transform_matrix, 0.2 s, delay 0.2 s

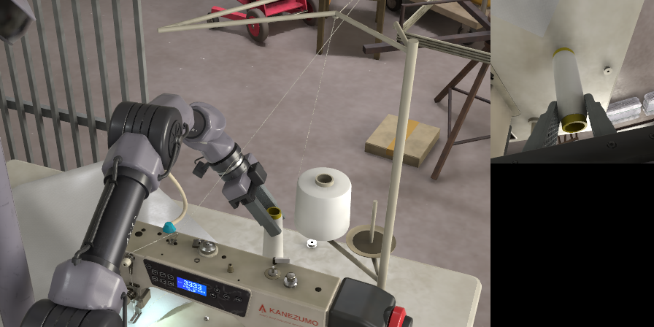R 513 391 127, 47 -33 -82, 58 82 0, 37. Camera -38 -756 1182, 32 75 -58, 92 -39 0
matrix: -0.670 0.575 0.469 0.513 0.474 0.818 -0.326 0.391 -0.571 0.004 -0.821 0.127; gripper: 0.037

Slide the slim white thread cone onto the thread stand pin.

matrix: -0.723 0.509 0.466 0.495 0.429 0.861 -0.274 0.360 -0.541 0.002 -0.841 0.186; gripper: 0.028
